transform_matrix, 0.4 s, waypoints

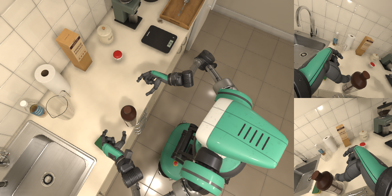R 498 -44 282, 43 75 -51, 87 -49 0, 47, tips 15 4 124, 15 89 125, 6 44 74, -10 40 66, -22 39 60. L 500 220 304, 33 -76 -56, -92 -40 0, 44, tips 15 -6 124, 14 -87 125, 6 -43 74, -10 -41 65, -22 -40 58. Camera 315 272 1156, 15 -29 -94, -88 -47 1
right matrix: 0.251 0.869 0.426 0.498 0.444 -0.494 0.747 -0.044 0.860 0.002 -0.510 0.282; gripper: 0.047; thumb: 0.015 0.004 0.124; index: 0.015 0.089 0.125; middle: 0.006 0.044 0.074; ring: -0.010 0.040 0.066; little: -0.022 0.039 0.060
left matrix: 0.222 -0.917 0.330 0.500 -0.514 -0.398 -0.760 0.220 0.828 -0.001 -0.560 0.304; gripper: 0.044; thumb: 0.015 -0.006 0.124; index: 0.014 -0.087 0.125; middle: 0.006 -0.043 0.074; ring: -0.010 -0.041 0.065; little: -0.022 -0.040 0.058

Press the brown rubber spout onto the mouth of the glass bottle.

right matrix: 0.251 0.869 0.426 0.498 0.444 -0.495 0.747 -0.044 0.860 0.002 -0.510 0.282; thumb: 0.015 0.005 0.124; middle: 0.006 0.043 0.073; little: -0.021 0.039 0.059
left matrix: 0.230 -0.911 0.344 0.500 -0.508 -0.413 -0.756 0.230 0.830 -0.001 -0.557 0.305; ring: -0.010 -0.040 0.066; little: -0.022 -0.040 0.059
